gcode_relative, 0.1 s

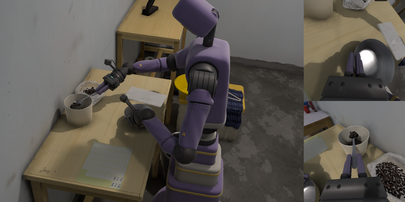R 490 -44 79, 57 76 -32, 80 -60 0, 13. L 335 43 24, 54 -58 -61, -61 -77 19, 5. Camera 91 1166 951, 10 -80 -59, -98 -18 7

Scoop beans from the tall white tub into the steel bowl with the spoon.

T1 G91 G1 X-1.1 Y-1.5 Z-1.4 A2.2 B-1.6 C0.0 S9.3
T2 G91 G1 X0.0 Y0.0 Z0.0 A0.0 B0.0 C0.0 S4.8
